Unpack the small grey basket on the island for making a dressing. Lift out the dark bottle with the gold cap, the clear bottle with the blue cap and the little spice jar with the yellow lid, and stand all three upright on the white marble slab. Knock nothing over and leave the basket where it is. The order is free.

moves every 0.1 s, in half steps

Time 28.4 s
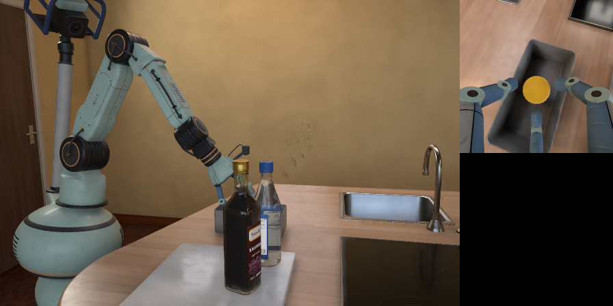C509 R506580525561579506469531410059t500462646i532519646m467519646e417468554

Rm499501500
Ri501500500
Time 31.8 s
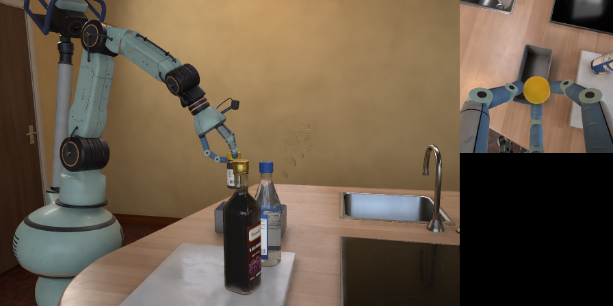C509 R493546523551586497453525415035t500472647i525515646m484509645e395458566

R423454457502514501500
R421474441502516501500
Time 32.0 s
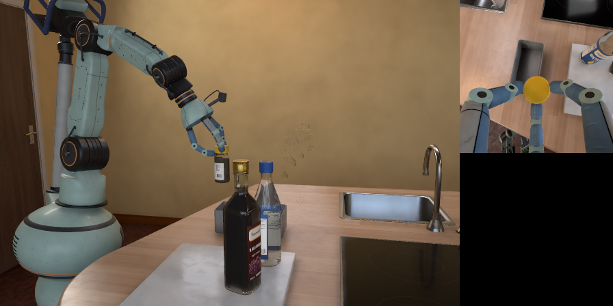C509 R484541518551586495449526418035t500472647i525515646m484509645e388457569

R432500427499516502500
R443518418499514502500
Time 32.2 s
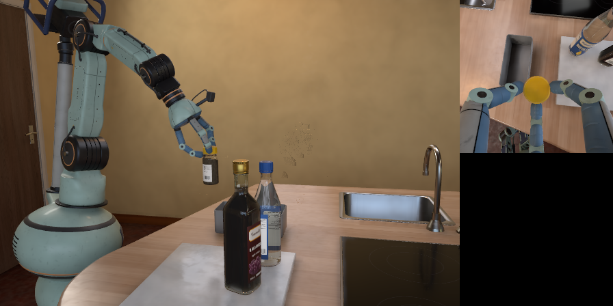C509 R477542509550586492444525421035t500472647i525515646m484509645e386457570

R458534411499514502500
R474544410499514502500
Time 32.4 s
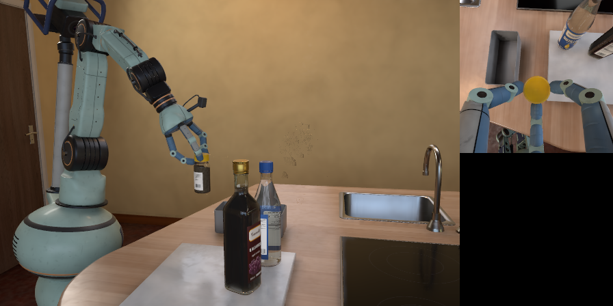C509 R473546500549586490440525424035t500472647i525515646m484509645e388457567

R489554409500516500500
R501558412500514500500
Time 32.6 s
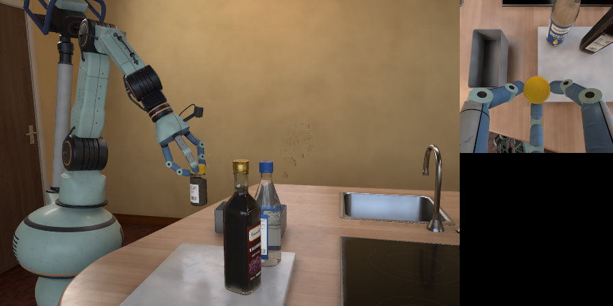C509 R472552490549586487436526428035t500472647i525515646m484509645e393458561

R512564418497512500500
R519570425497512500500
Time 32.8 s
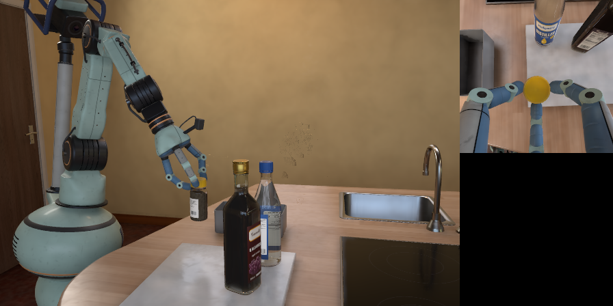C509 R474559481548587485433525430035t500472647i525515646m484509645e399460553

R524574443498510499500
R524570460498508499500
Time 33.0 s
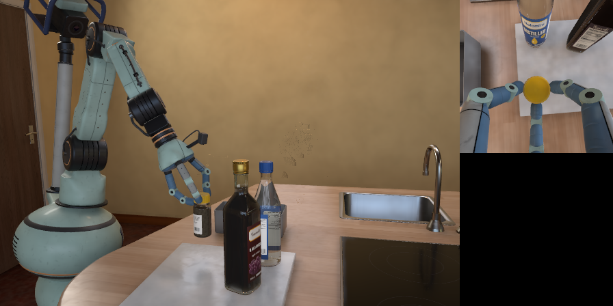C509 R476567475547587483430525433035t500472647i525515646m484509645e404463546

R515556479
R506536492
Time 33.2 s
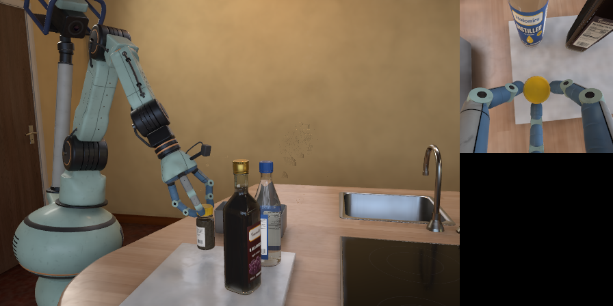C509 R478572474547587483430525433035t500472647i525515646m484509645e408466542

R501516498
R500506500500502500500
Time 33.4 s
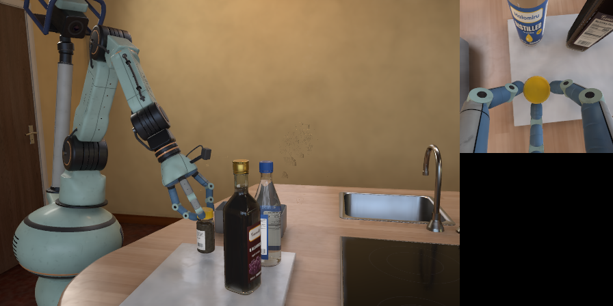C509 R478573473547587482429525433035t500472647i525515646m484509645e409466541

hold
hold
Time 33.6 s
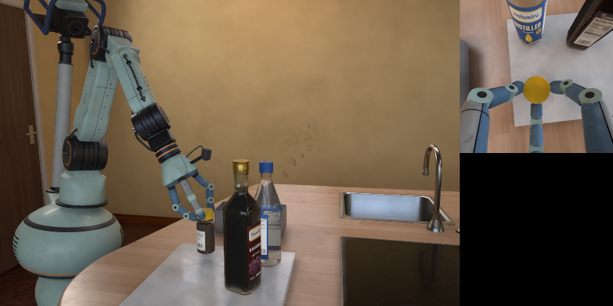C509 R478574473547587482429525434035t500472647i525515646m484509645e409466541

hold
hold
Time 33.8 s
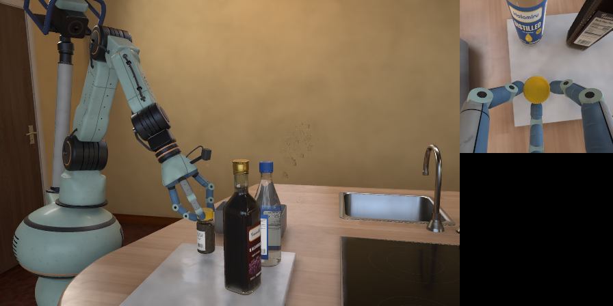C509 R478574473547587482429525434035t500472647i525515646m484509645e409466541

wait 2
R500502500
R500508500
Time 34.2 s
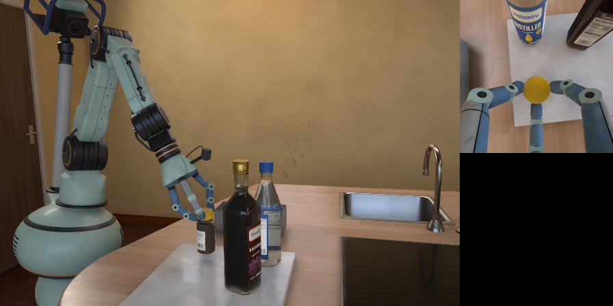C509 R478574473547587482429525434035t500472647i525515646m484509645e409466541

R500510500
R500510500
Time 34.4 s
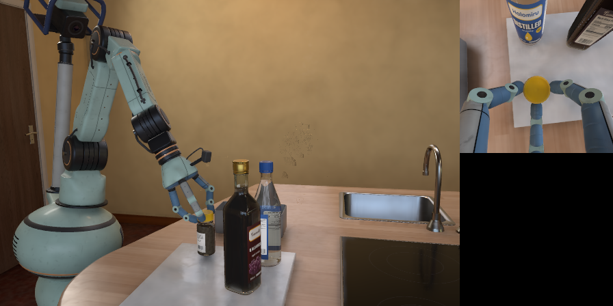C509 R478575473547587482429525434035t500472647i525515646m484509645e409467540

R500510500
R500510500
